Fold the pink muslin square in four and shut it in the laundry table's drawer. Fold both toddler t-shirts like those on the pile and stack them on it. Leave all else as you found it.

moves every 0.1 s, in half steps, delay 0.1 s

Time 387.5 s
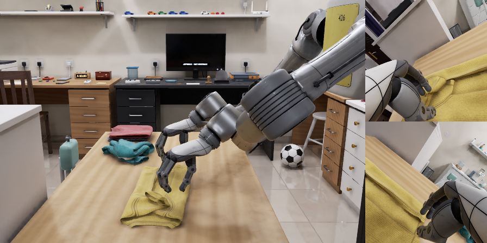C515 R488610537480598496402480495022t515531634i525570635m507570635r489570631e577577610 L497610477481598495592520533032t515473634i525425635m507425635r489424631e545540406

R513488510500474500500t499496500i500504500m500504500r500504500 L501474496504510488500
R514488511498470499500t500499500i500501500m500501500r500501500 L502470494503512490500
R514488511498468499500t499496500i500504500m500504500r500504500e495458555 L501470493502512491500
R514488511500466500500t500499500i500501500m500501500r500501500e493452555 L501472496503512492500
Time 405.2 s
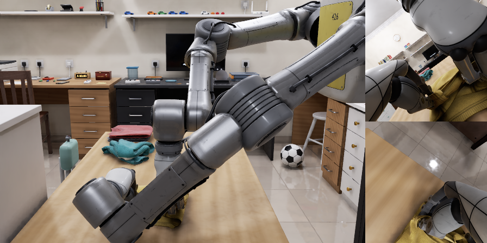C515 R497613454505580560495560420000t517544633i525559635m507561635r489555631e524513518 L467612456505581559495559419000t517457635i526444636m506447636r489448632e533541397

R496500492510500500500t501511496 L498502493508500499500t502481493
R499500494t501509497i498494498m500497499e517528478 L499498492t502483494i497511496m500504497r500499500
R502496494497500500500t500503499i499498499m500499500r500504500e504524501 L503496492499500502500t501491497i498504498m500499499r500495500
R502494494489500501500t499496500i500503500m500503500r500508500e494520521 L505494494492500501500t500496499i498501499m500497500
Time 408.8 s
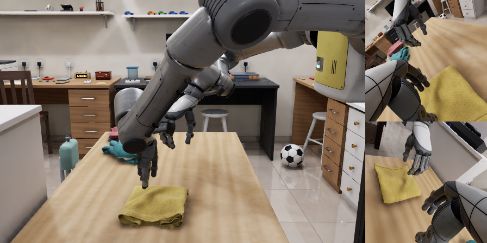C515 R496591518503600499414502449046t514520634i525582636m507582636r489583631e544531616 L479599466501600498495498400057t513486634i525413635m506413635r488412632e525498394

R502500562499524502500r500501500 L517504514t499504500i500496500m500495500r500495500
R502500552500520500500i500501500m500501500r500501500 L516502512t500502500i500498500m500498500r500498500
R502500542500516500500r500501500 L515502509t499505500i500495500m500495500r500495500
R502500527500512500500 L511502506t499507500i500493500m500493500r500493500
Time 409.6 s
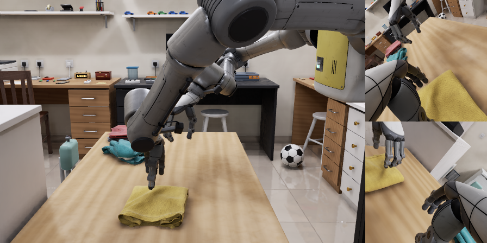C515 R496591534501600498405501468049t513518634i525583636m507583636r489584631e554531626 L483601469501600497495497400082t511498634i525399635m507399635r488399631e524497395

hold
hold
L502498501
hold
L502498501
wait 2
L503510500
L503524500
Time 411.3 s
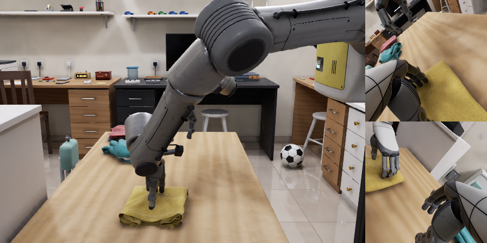C515 R496591534501600498405501468049t513518634i525583636m507583636r489584631e554530626 L483615470501600497495497400084t510499634i525399635m507399635r488399631e523509398

L503510500
L501508498
L501504498
L503502500
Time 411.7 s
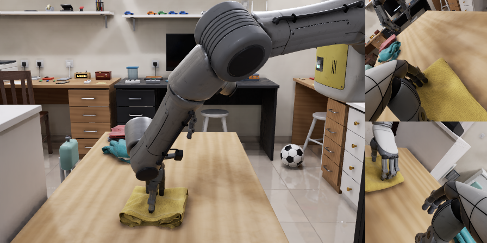C515 R496591534501600498405501468049t513518634i525583636m507583636r489584631e554530626 L483617470501600497495497400084t510499634i525399635m507399635r488398631e523511398

L502500501500498500500
L502500501500496500500
L503500502500494500500m500499500r501500501
L503498502499490502500
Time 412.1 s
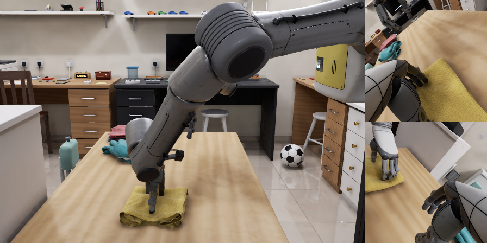C515 R496591534502600498405501468049t513518634i525583636m507583636r489584631e554530626 L483618470501600497497497400084t510499634i525399635m507399635r488398631e523512398

L501498506499484502500
L501498508500482500500
L503500510500478500500
L503500510500474500500r499499500
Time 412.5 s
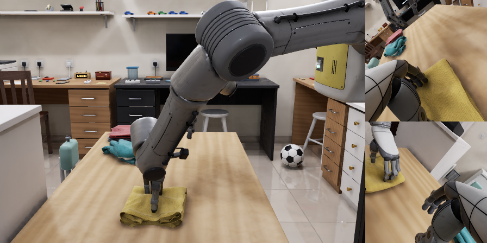C515 R496591534502600498405501468049t513518634i525583636m507583636r489584631e554530626 L483618471502600497509497400084t510499634i525399635m507399635r489398632e524511397

L503500512500472500500
L503498512500470500500
L505498514500468500500
L505498514499466502500r500500499
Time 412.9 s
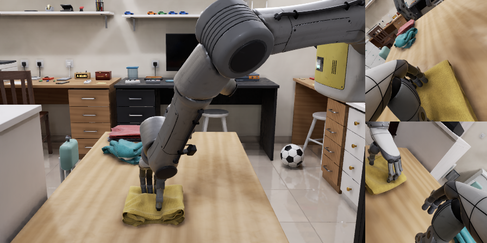C515 R496591534502600498405501468049t513518634i525583636m507583636r489584631e554530626 L484618474502600498530497405084t510499634i525399635m507399635r488398632e524510397

L503498515499466502500
L502498517500464500500m499499500
L504500518500464500500r500501500
L505500516500464500500
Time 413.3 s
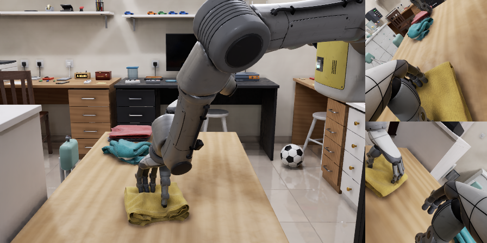C515 R496591534502600498405501468049t513518634i525583636m507583636r489584631e554530626 L484618477503600498554497416085t510499634i525399635m506399635r489398631e523508399

L503498515499464502500
L502498517499464502500m500499500
L502498517500464500500
L503500515500464500500
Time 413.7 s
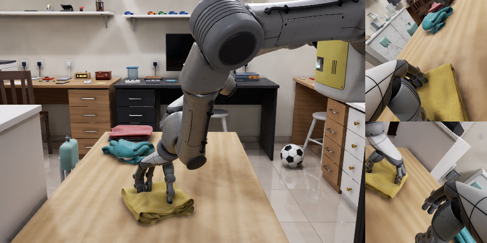C515 R496591534502600498405501468049t513518634i525583636m507583636r489584631e554530626 L485618481503600499574497433085t510499634i525399635m506398635r489398631e521507403

L505500516499464502500m501500500
L505500516499464502500
L503498515500464500500
L503498515500464500500r500500501e490508535
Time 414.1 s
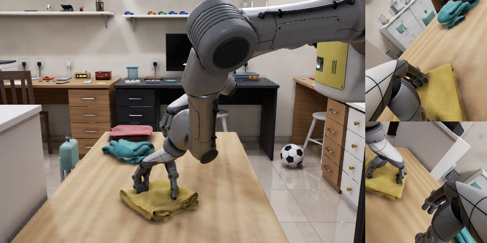C515 R496591534502600498405501468049t513518634i525583636m507583636r489584631e554530626 L486618485504600500590497456085t510499634i525399635m507399635r489398631e519509408

L505498514499466502500
L503498515499470502500
L505500514498472499500r500501500
L503500512500474500500
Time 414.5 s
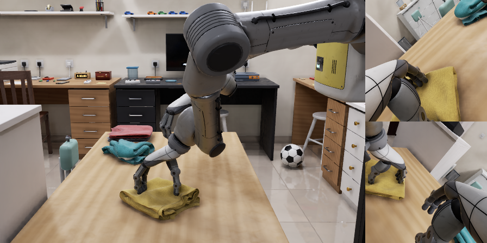C515 R496591534502600498405501468049t513518634i525583636m507583636r489584631e554530626 L486617488503600501598497478085t510499634i525399635m507399635r489397632e518511413

L503500510500476500500e495508526
L502498507500480500500m499500500r500501500e495504526
L501498506499484502500
L502498504499488502500
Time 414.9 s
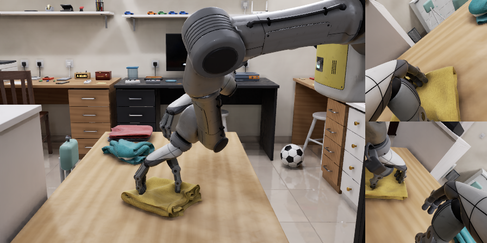C515 R496591534501600498405501468049t513518634i525583636m507583636r489584631e554530626 L486617490503600502600497495085t510499634i525399635m506399635r489398632e517512418

L503500502500492500500
L502500501500494500500
hold
L501496498t500498500i500502500m500501500r500502500
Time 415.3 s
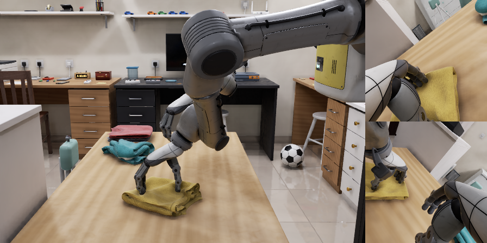C515 R496591534502600498405501468049t513518634i525583636m507583636r489584631e554530626 L486618491503600501600497501085t510499634i525399635m506399635r489398632e517513420

L501490498t500495500r500505500
L500482497t500490501i500505501m500503500r500506500
L499472494500502497500t501485501i499508501m500505500r500506500
L496466492t500486500i499508500m500506500r500504500
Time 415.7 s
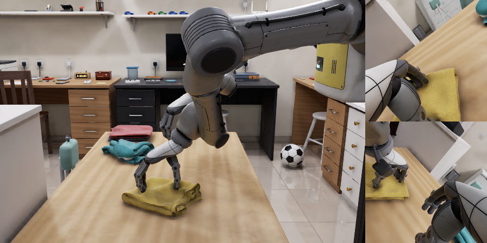C515 R496591534502600498405501468049t513518634i525583636m507583636r489584631e554530626 L486615491503600501600497501075t511493634i525402636m506401635r489403631e517512420

L495462491t500491500r500504500e498464493
L495460491500502497500t499497499i500503499m500503500r500504500
L493462489501502496500t499502500i501500500r500501500
L492466491501502496500t499506500m500502500
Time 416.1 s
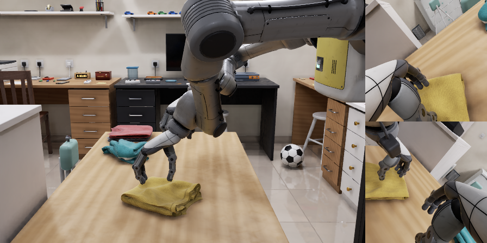C515 R496591534502600498405501468049t513518634i525583636m507583636r489584631e554530626 L485607489505600501600495499058t513482634i524410635m506406635r489408631e516505418

L487470490499504494500t498510500i500496500m500499500r500497500
L485474491499506494500i500497500
L491484493r500498500
hold
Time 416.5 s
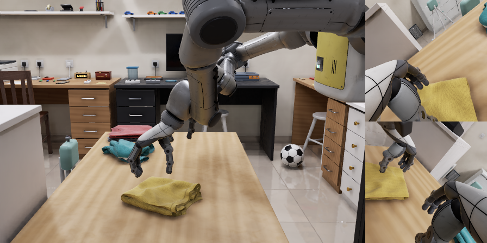C515 R496591534502600498405501468049t513518634i525583636m507583636r489584631e554530626 L482602488509600501600491496069t512492634i525406636m506406635r489406631e517499415

hold
hold
L495494494500502497500i500499500r500501500
L487490490499504494500t500495500i500502500m500502500
L491492493501504496500t500499500i500500499m500501500
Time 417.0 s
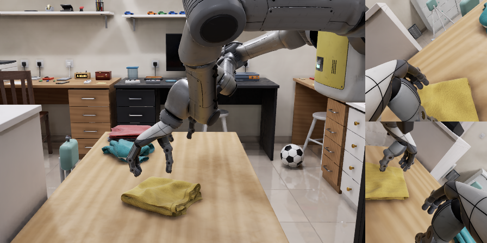C515 R496591534502600498405501468049t513518634i525583636m507583636r489584631e554530626 L481601487510600500599490496070t512492634i525406636m506406635r489405631e517497415

Lt500498500i500501500r500501500
Lt500501500
hold
R500498497 L501498498500502500500t500500499i500502500m501502500r500501500
R490502490500508497500 L494498498500506497500t500498500m500501500e498488509
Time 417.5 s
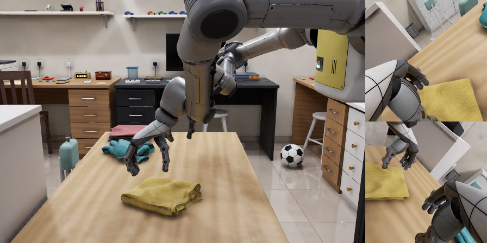C515 R496591534502600498405501468049t513518634i525583636m507583636r489584631e554530626 L480600486512599501599488494067t512490634i525407636m506407635r489407631e517496414

R481506482496514492500 L486500499501512493500t500492500i500504500m500502500r500503500e497484513
R471506475494520488500 L477502500500516490500t500498500i500502500m500502500r500502500e497488513
R465506470494524488500r500499500 L474500500500520487500t500497500r500503500
R461510465493528487500 L473500499500522487500t500493500i500504500m500504500
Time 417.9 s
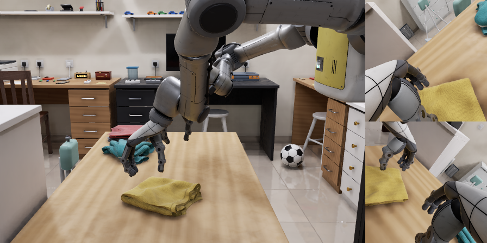C515 R492592531507600495403505477049t513518634i525583636m507583636r489584631e550532622 L477601486517599499598483486060t513486634i525410636m506409635r489409631e517493416

R459510465493532487500t500501500i500499500m500499500e459514448 L471496498500524487500t500499500i500503500m500503500r500503500
R457510464492532484500 L468498498501526486500t500498500i500502500m500501500
R455512463492532484500 L466498501501528486500t500502500i500501500m500501500e494484546
R457514461492532484500 L466498501500526487500t500498500i500501500r500502500e495502539
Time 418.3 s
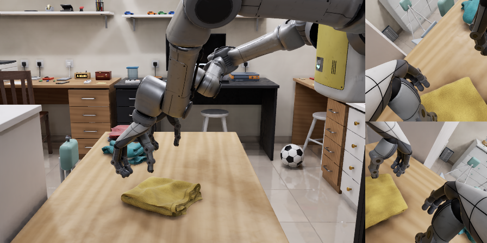C515 R484595524516598487401516498048t513519634i525583636m507583636r489583631e542535611 L471601486527596495591473469055t513483634i525413636m506412635r489412631e516489422

R460512461492532484500 L466500501500524487500t500494500i500504500m500502500r500503500e494524531
R463512463492530484500 L470502502501524486500t500499500i500502500m500503500
R465516467494528485500t500501500r500499500 L475500503501524486500t500498500i500502500m500502500r500503500
R468518473494524485500 L480502502500520487500t500493499i500505500m500503500
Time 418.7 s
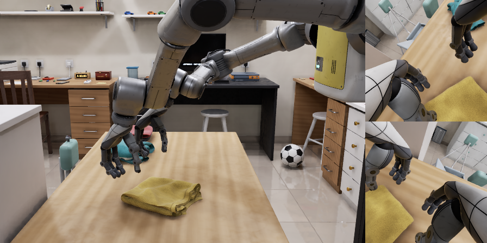C515 R475599517525594476406530519047t513519634i525582636m507582636r489583631e535538599 L463601486536593491581464453049t514480634i525416636m506414635r489415632e515492428

R473516479494520485500 L482502501500516487500t500499500i500502500m500501500
R481516485494514488500 L487504500499512489500r500502500
R489518489496510489500t500501500i500499500m500499500r500499500 L492506501499510489500i500500499m500503500
R495522494496504489500 L497512500497506490500i500501500
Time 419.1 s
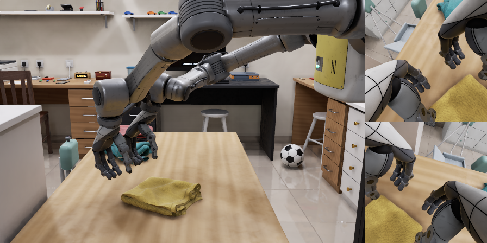C515 R469603512532589468414542531046t513520634i525582636m507582636r489582631e532541590 L459602486544589486570457443045t514478634i525418636m506416635r489417632e514502431

R498526499494502488500 L503518500496502489500m500501500r500501500
R500532500494500488500i500499500m500499500 L503526500493500489500t500498500
R502534501496500489500r500499500 L501534498492500491500t500499500i500501500m500501500r500501500
R502534501497500490500t500501500i500499500 L503538500491500493500
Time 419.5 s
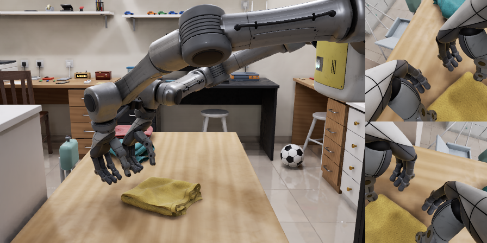C515 R469610511539585464419551531045t514520634i525581636m507581636r489582631e531543587 L458606486550585482565450443045t514479634i525419636m506418635r489418632e515511438

R501532498497500490500i500499500m500499500r500499500 L503536500491500493500r500501500
R502524497498500493500t500501500i500499500 L506528499491500495500m500501500
R503516500498500496500t500501500 L508520499494500498500
R507506498 L510508497
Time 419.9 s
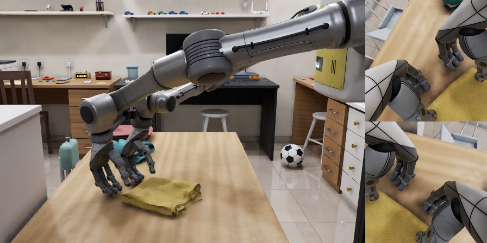C515 R469617511545581462423557530043t514521634i525580636m507580636r489581631e532545583 L458614486555580478561442446043t514478634i525420636m506419635r489419632e517522450

R508502496 L512500494
R509498495 L513496490
R512498491t500502500i500498500m500498500r500498500 L515496491t500498500i500502500m500501500r500502500
R511500493m500499500r500496500 L515498494500500500500t500499500i500501500m501500500r500504500
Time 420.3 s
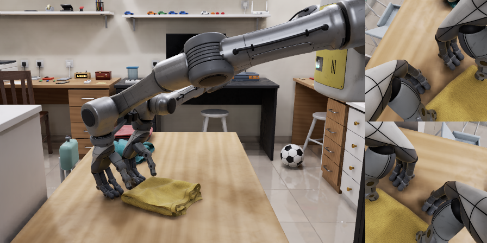C515 R470618510546580462424558529042t514522634i525580636m507580636r489581631e532546583 L459615486556580476561442447042t514478634i525420636m506420635r489419632e517522449

R512502494t500506499i500496499m500498499r500493500 L516500495t500494499i500503499m500501500r500506500
R511504496t500502500i500497500m500497500r500498500 L515502494t501489498i500506499m500503500r500505500e498498499
R509504495t501504500i500495500m500495500r500497500e496498495 L513504493t501491498i500505499
R509504495t500503500r500495500 L512504494t500490498i500506499m500503500r500502500
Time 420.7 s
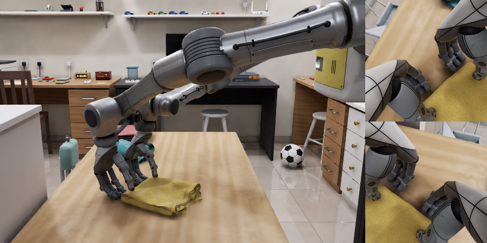C515 R472618509546580462424558529034t514526634i525576635m507577635r489575631e533547583 L461616485556580476561442447034t515473633i525424635m507423635r489425632e516520445

R509504495t501505500i500495500m500496500r500495500 L512504494t500495500r500503500
R508504496i500495500m500496500r500495500 L512504494t500494499i500504500m500502500
R508504496t501505500i500494500m500495500r500495500 L511504493t499498500m500501500r500503500
R508504496t501507500i500495500r500495500 L509504495t500494499i499505500m500503500r500503500
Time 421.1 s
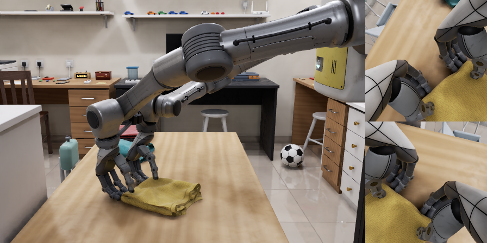C515 R473619508546580462424557529024t515530634i525571635m507570635r489570631e533547584 L462616484555580477562442447019t516464632i525430634m507427634r489428632e516518443

R506502495t501504500i500495500m500496501r500495500 L509504495t500494499r500503500
R506500495t501504500i500495500m500497501r500495500 L509504495t500494498i500505499m500502500r500503500
R506500495t501504500i500494500m500496501r500495500 Lt499495499i500504499m500502501r500504500
Ri500494500m500495500r500495500 Lt499497499
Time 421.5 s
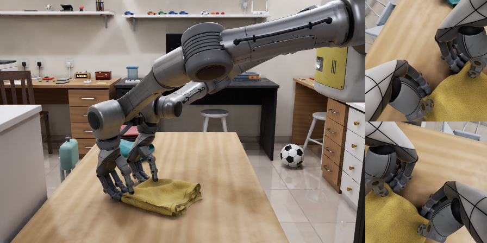C515 R474620508546580462424557529014t516535634i525565636m507565635r489564631e533548583 L463617483555580477562442447009t517458631i524434634m507432633r489432632e516518442

Rt501505500i500494500m500494500r500495500 Lt499497500i500502500m500501501
Rt501505500i500494500m500494500r500495500 L507500498t499497499i500503500m500501500r500502500
Rt501506500i500493499m500494499r500495500 L507498498t499497500m500501500
R504494498502500501500t501507499i499492498m499493499r500495500 L507494498500500500500t499496499i500504499m500502500r500503500
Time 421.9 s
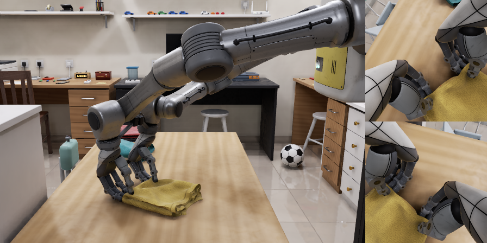C515 R475620507546580462424558529006t516537635i525559636m507560636r489558631e533548583 L463617483555580477561442447004t518456631i524437634m507434634r489435632e516518442

R505488496502500504500t501503499m499492499r500495500 L508488496503500502500t499496499
R505480496502500507500t501506498i499497499m499497498 L506478495504500505500t499495499i499504499m500502500r500502500
R508474496503500510500t502513497i498494498m500496497 L509472495507500508500t499497500i499503500r500502500
R508472496504500511500t502519495i498492497m500496497 L509470495507500508500t499502501i500501500
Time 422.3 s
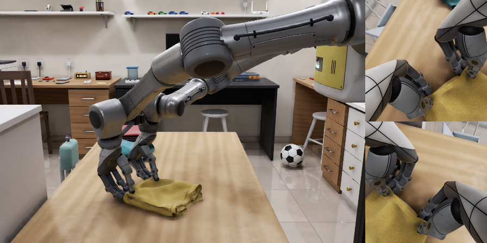C515 R475618507544582462422555530004t516535636i526555636m506556637r489552632e533547584 L464615483554581478562444446002t518455631i524438634m507436634r489438632e515515438

R508472499504500511500t503522494i497489496m500494497 L509470495507498508500t499502501i500501500r500502500
R507474498504500508500t502521494 L508474496507498508500
R507480498504500505500t502520494 L508480496506500505500t499500500
R504488498t502520493m499492496 L507488498
